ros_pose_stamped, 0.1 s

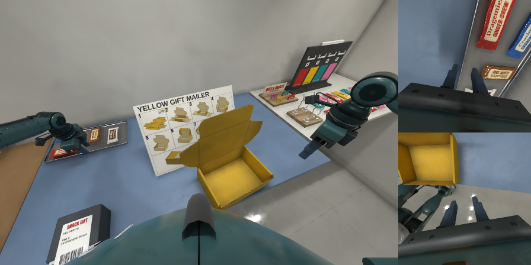R 380 -332 213, 0 14 -99, 64 -76 -11, 36. L 533 531 37, 19 7 -98, 92 33 20, 32. Base. Head 0 45. Camera 111 0 563, 71 0 -71, 0 -100 0
right_pose: {position: {x: 0.3796, y: -0.3317, z: 0.2135}, orientation: {x: -0.937, y: -0.342, z: -0.023, w: 0.065}}
right_gripper: {position: 0.0357}
left_pose: {position: {x: 0.5332, y: 0.5312, z: 0.0371}, orientation: {x: 0.574, y: 0.813, z: 0.084, w: 0.060}}
left_gripper: {position: 0.0319}
base: {forward: 0.0000, left: 0.0000, turn_left: 0.000}
head: {pan: -0.001, tilt: 0.784}

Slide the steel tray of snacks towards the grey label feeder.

right_pose: {position: {x: 0.3796, y: -0.3317, z: 0.2131}, orientation: {x: -0.937, y: -0.342, z: -0.022, w: 0.065}}
left_pose: {position: {x: 0.5330, y: 0.5311, z: 0.0220}, orientation: {x: 0.573, y: 0.813, z: 0.085, w: 0.061}}
base: {forward: 0.0000, left: -0.0001, turn_left: 0.000}
head: {pan: -0.003, tilt: 0.784}
